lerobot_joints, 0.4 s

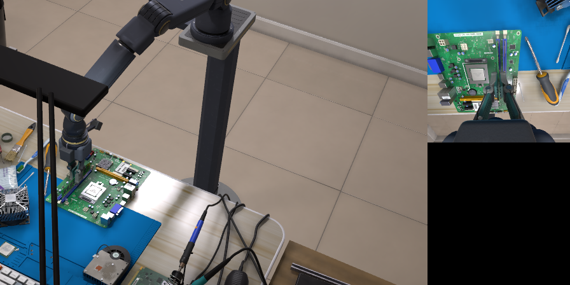R joints 5 74 -18 60 25 47 -26, 664 -127 47, 6 0 -100, -1 -100 -1, 2. Camera 1595 572 1296, -68 -24 -69, -41 90 10
{"j1.pos": 4.5, "j2.pos": 73.5, "j3.pos": -18.2, "j4.pos": 59.7, "j5.pos": 25.3, "j6.pos": 47.1, "j7.pos": -25.9, "grip.pos": 2}

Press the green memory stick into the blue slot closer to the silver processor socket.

{"j1.pos": 4.3, "j2.pos": 73.6, "j3.pos": -18.3, "j4.pos": 60.3, "j5.pos": 25.3, "j6.pos": 46.1, "j7.pos": -25.9, "grip.pos": 0}
